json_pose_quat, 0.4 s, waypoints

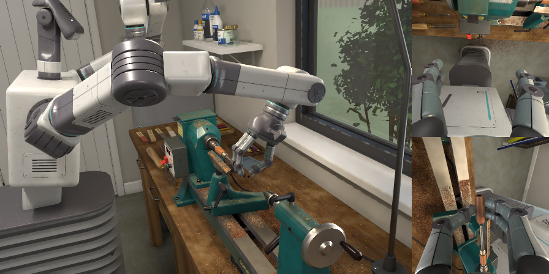R 503 -425 268, -53 0 -85, -85 0 53, 13, tips 0 -16 145, 12 14 146, -12 14 146. L 335 -63 437, 0 0 -100, 0 -100 0, 126, tips 0 75 145, 12 -74 147, -12 -74 147. Camera 166 -1223 660, 28 90 -33, 95 -32 -8
{"right": {"position": [0.503, -0.425, 0.268], "rotation": [0.196, 0.678, -0.680, -0.197], "gripper": 0.013, "thumb": [0.000, -0.016, 0.145], "index": [0.012, 0.014, 0.146], "middle": [-0.012, 0.014, 0.146]}, "left": {"position": [0.335, -0.063, 0.437], "rotation": [0.001, -1.000, 0.000, 0.000], "gripper": 0.126, "thumb": [0.000, 0.075, 0.145], "index": [0.012, -0.074, 0.147], "middle": [-0.012, -0.074, 0.147]}}

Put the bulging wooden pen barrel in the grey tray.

{"right": {"position": [0.524, -0.417, 0.300], "rotation": [0.168, 0.635, -0.731, -0.186], "gripper": 0.001, "thumb": [0.000, -0.002, 0.140], "index": [0.012, 0.004, 0.143], "middle": [-0.012, 0.005, 0.143]}, "left": {"position": [0.360, -0.092, 0.427], "rotation": [-0.029, -0.995, 0.037, -0.090], "thumb": [0.000, 0.071, 0.145], "index": [0.012, -0.070, 0.146], "middle": [-0.012, -0.070, 0.146]}}
